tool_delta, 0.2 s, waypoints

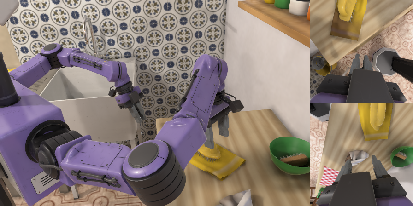R 144 486 597, 11 99 -11, 74 -1 67, 62. L -102 565 845, 36 91 -22, -70 11 -70, 14. Camera 684, -4 51 86, 100 8 0

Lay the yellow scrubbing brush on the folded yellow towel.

R488493498501501500500 L500500500
